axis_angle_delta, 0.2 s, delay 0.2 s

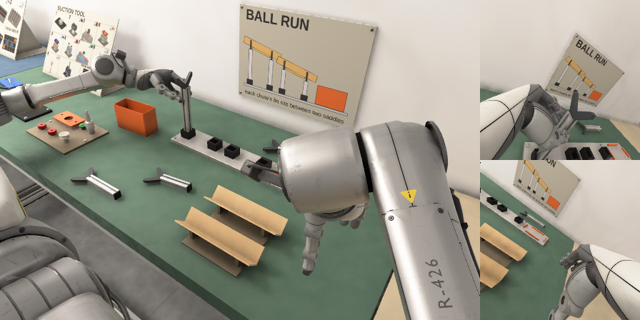R 410 -385 980, 0 0 -100, 100 0 0, 104, tips 9 -10 133, 25 112 135, 7 113 135, -11 113 131. L 685 201 949, 6 -90 -42, -100 -6 -2, 18, tips 16 -33 134, 26 -67 135, 7 -67 135, -11 -47 60. Base. Camera 41 -498 1387, 65 49 -58, 61 -79 1

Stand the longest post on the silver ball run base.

right position: 0.0 0.0 0.0; rotation: 0.99 -0.12 0.08 0.1
left position: 0.0 1.3 0.7; rotation: 0.94 0.04 -0.34 0.1; gripper: 3.2; thumb: -0.1 0.8 -0.1; index: 0.0 -1.0 -0.1; middle: 0.0 -1.0 0.0; ring: 0.0 0.2 0.5
base: 0.0 0.0 0.0
